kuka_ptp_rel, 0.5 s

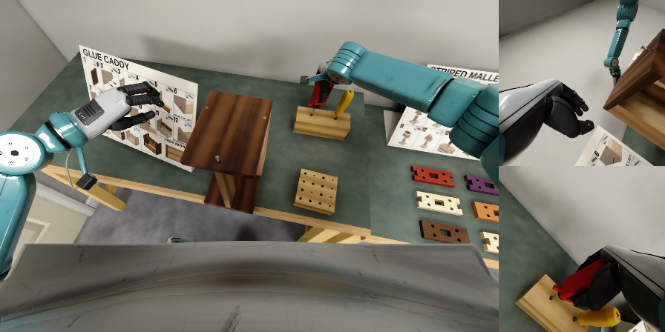R joints 69 29 -85 67 35 -54 62, 635 -225 974, 6 -6 -100, 99 -13 7, 34, tips 1 18 123, 22 65 126, 4 70 127. L joints -9 36 7 126 91 -39 -61, 422 208 1125, 63 -42 -65, -32 62 -72, 21, tips 15 -29 124, 21 -64 126, 4 -65 125. Torso joints 442. Base. Head 0 62. Camera 94 1 1479, 47 0 -88, 0 -100 0

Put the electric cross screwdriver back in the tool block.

R: PTP_REL {A1 -0.89, A2 -0.70, A3 -0.02, A4 -1.53, A5 -0.65, A6 1.16, A7 0.16}
R: GRIP(19.1)
R: SET_thumb({thumb_x -1.9, thumb_y -2.2, thumb_z 1.0})
R: SET_index({index_x 0.5, index_y 1.8, index_z 0.5})
L: PTP_REL {A1 0.20, A2 0.02, A3 -0.15, A4 -0.11, A5 -0.13, A6 0.00, A7 0.14}
L: GRIP(21.2)
